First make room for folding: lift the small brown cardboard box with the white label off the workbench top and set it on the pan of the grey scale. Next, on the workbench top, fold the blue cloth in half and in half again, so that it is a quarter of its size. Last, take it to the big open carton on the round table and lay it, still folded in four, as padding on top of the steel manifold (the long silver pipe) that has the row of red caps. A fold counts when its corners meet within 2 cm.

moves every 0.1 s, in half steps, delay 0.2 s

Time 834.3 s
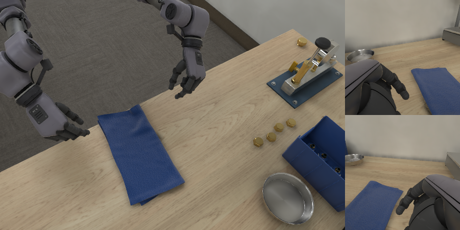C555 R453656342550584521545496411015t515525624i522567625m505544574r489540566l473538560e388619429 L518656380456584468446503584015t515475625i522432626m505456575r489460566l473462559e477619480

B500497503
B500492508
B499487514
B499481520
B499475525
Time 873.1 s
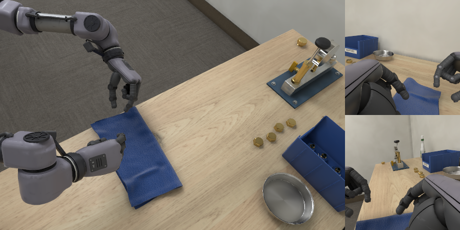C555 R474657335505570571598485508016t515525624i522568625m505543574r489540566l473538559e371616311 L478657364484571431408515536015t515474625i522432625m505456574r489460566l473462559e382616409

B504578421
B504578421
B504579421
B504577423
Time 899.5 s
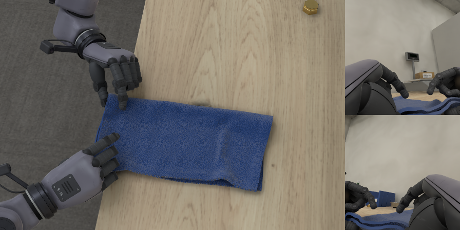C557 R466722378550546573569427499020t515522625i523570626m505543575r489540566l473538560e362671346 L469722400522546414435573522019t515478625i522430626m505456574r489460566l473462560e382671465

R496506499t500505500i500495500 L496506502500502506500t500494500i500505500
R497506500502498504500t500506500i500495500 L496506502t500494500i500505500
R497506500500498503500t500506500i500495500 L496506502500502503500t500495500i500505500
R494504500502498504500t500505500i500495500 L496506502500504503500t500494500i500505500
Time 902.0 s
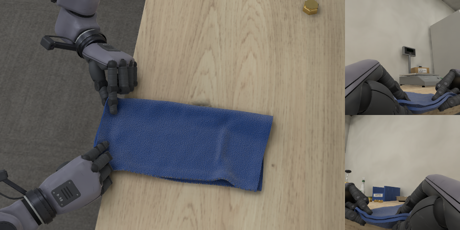C557 R463725378543548577574433501000t515538626i521553626m505544565r488542557l473539552e363671345 L467725402514548414431567526000t514463626i521447626m505456566r488459559l472461554e383671465

R528442496494500527500t502518494i499484494 L526442492515500525500t502483495i499514495m500500499
R534444496494502530500 L534442493515500525500t502482494i499515494m500499498r500500499l500499499
R538446494494502530500 L539446492514500526500t503482494i499517493r500500498
R541446494493502531500 L542448492516500528500t503481494m500499498r500499498l500499499
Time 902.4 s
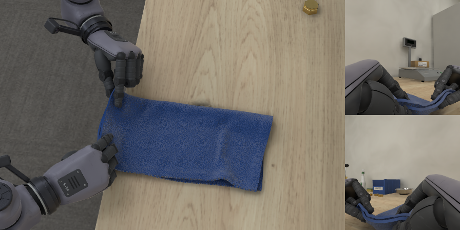C557 R467717377533557575584445504000t514537626i521553626m505545563r488543556l472540551e358672350 L470716401506556418423555532000t514462626i521446627m505456565r488458558l472461553e378672463

R544450494493500531500 L543450491517498529500t503480494i499518493l500500499
R545452492493500531500 L546452491517498529500
R548456492493500531500 L548456489517500529500
R548458492493500531500 L549458491517500526500
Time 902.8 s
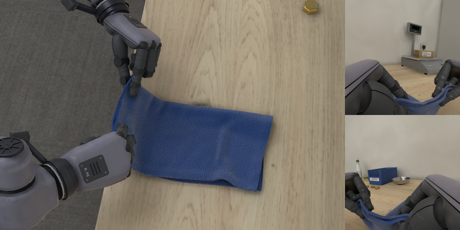C557 R474706376520566573594466506000t514537626i521552626m505545563r488543556l472540551e364671356 L478706399494565424414535537000t513462626i521446627m505455563r488457556l472460551e381671456

R551460492493500531500 L552460490517500526500
R552462493494500530500 L553464489516500528500
R555466493494500530500 L555468487516500528500
R551474492493500526500 L549474491515500522500
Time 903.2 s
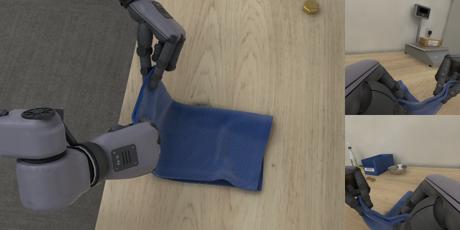C557 R484698374504571570599487506000t513537626i521552626m505545563r488543556l472540551e377667358 L488698397481571432409513539000t513462626i521447626m505455563r488457556l472460551e393668449

R529486494495500514500 L529484494
L510496498504500504500
hold
R497500500500500500500
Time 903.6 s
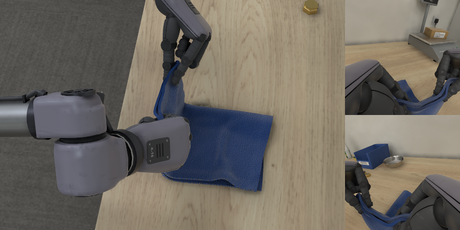C557 R492693373494573568600502507000t513537626i521551626m505545563r488543556l472540551e391661358 L496693396472573437408498540000t512462626i521447626m505455563r488457556l472460551e407662444

hold
hold
hold
hold
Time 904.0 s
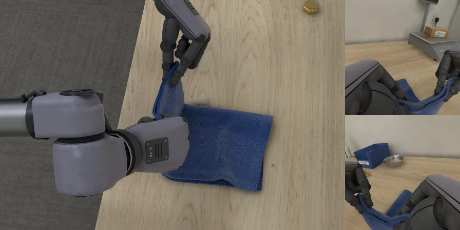C557 R491694373494573568600502506000t513537626i521551626m505545563r488543556l472540551e391661358 L496694396472573438408498539000t512462626i521447626m505455563r488457556l472460551e407662444

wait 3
B505500500
B517500500
B532500500
B542500500
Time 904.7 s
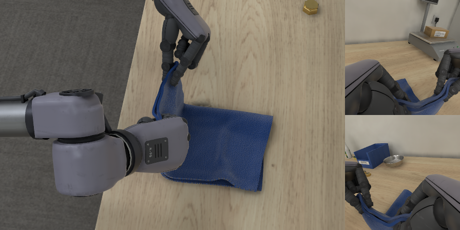C557 R491694373494573568600502507000t513537626i521551626m505545563r488543556l472540551e392661358 L496694396471573438408498539000t512462626i521447626m505455563r488457556l472460551e407662444

B542499500
B531499500
L494502500
hold
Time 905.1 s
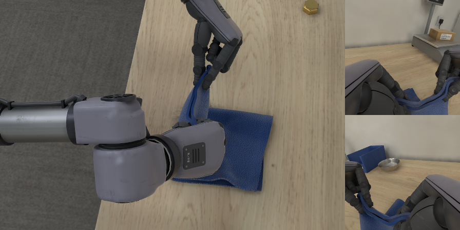C557 R507693370494573568600502506000t513537626i521551626m505545563r488543556l472540551e406661355 L511693393472573438408498539000t512462626i521447626m505455563r488457556l472460551e422662441

hold
hold
hold
hold
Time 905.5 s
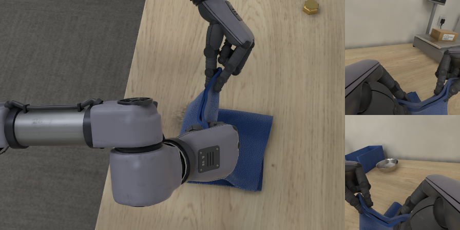C557 R509694370494573568600503507000t513537626i521551626m505545563r488543556l472540551e410661354 L514694393471573438408498539000t512462626i521447626m505455563r488457556l472460551e425662441

hold
hold
hold
R514508499498500511500 L515508498505500510500
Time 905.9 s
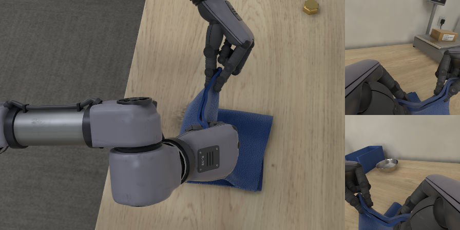C557 R509694370494573568600502507000t513537626i521551626m505545563r488543556l472540551e410661354 L514694392472573438408498539000t512462626i521447626m505455563r488457556l472460551e425662441

R530516500495502523500 L528516496511502521500
R542522498496502529500 L541520494515502525500
R539528495494500527500 L539526492515500525500
R534534493493500529500 L535534491515500525500
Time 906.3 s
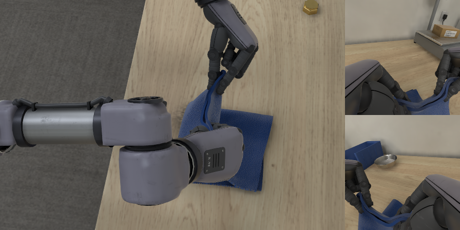C557 R512695369489573567599510506000t513537626i521551626m505545563r488543556l472540551e415658354 L516695392466573440409490540000t512462626i521447626m505455563r488457556l472460551e430659440

R534530493494500527500 L534532493514500523500
R524518495495500517500 L524518497511500515500
hold
hold
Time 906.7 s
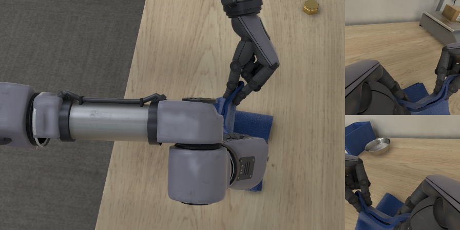C557 R519701368474571565595530505000t513537626i521551626m505545563r488543556l472540551e430646350 L524701391453571448412470538000t512462626i521447626m505455563r488457556l472460551e446646437

L497502500
hold
hold
hold
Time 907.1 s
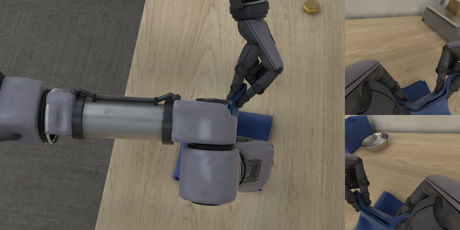C557 R520703368472571564594533505000t513537626i521551626m505545563r488543556l472540551e432644350 L524702391451571449413467537000t512462626i521447626m505455563r488457556l472460551e448643436

hold
hold
R482486502502500489500 L482486499495500487500
R461472505505500477500 L460472502490500478500
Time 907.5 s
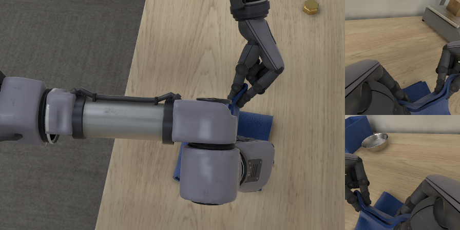C557 R520702368472572564594532505000t513537626i521551626m505545563r488543556l472540551e432644350 L524702391451571449413467537000t512462626i521447626m505455563r488457556l472460551e448643436

R438470509506500473500 L437470507486500474500
R440470510506500473500 L438470512485500475500
R441472511506500473500 L441472514485500478500
R438484512506500478500 L438484512488500484500
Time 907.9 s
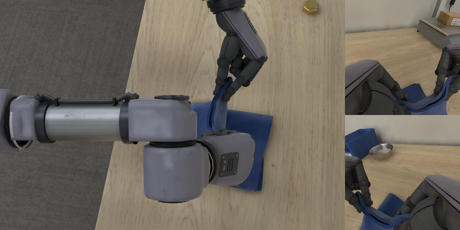C557 R512697369483574566598518505000t513537626i521551626m505545563r488543556l472540551e420655353 L517697391462574444409483539000t512462626i521447626m505455563r488457556l472460551e435655437

R440492510505498486500 L440492510489500488500
R448496510504498490500 L447496508492502490500
R461500508 L461500508
R476502505 L476504505
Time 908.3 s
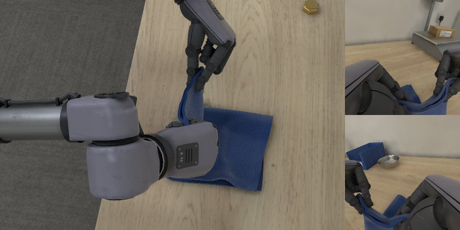C557 R500694371493573568600504506000t513537626i521551626m505545563r488543556l472540551e403664358 L505694394472574438408497539000t512462626i521447626m505455563r488457556l472460551e418664439

R510500498 L510500498500500503500
R539498492500500503500 L539498492502500504500
R558498490498500509500 L556498489505500507500
R559500489496500513500 L559502489506500511500
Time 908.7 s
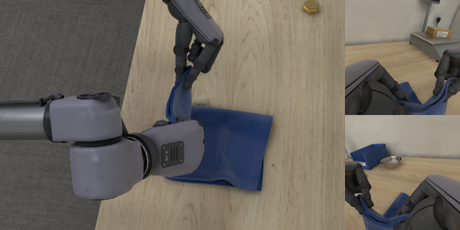C557 R498694372494573568600503506000t513537626i521551626m505545563r488543556l472540551e398666359 L503694394471573438408497540000t512462626i521447626m505455563r488457556l472460551e413666440

R551506492498500514500 L551506492508500512500
R542514492498500514500 L544512494508500512500
R538520494495500517500 L536520493511500515500
R537528495494500522500 L536528493512500519500
